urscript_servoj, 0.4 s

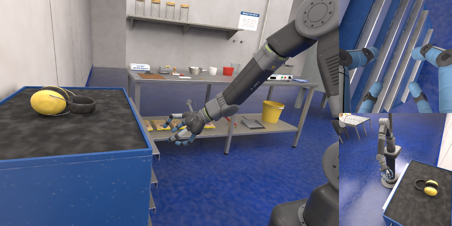R joints 85 24 6 121 96 30 45, 251 -509 101, 62 -44 -65, -57 31 -76, 71, tips 0 -44 147, 43 0 147, 0 42 147, -42 0 147. Camera 522 200 449, -32 -89 -32, -95 31 8
servoj([1.4865, 0.4107, 0.1124, 2.1137, 1.6820, 0.5269, 0.7771])
rq_move(135)
set_thumb([0.000, -0.044, 0.147])
set_index([0.043, 0.000, 0.147])
set_middle([0.000, 0.042, 0.147])
set_ring([-0.042, 0.000, 0.147])

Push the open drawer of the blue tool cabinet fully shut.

servoj([1.4872, 0.4039, 0.1105, 2.1164, 1.6689, 0.5296, 0.7902])
rq_move(86)
set_thumb([0.000, -0.058, 0.147])
set_index([0.058, 0.000, 0.147])
set_middle([0.000, 0.058, 0.147])
set_ring([-0.058, 0.000, 0.147])
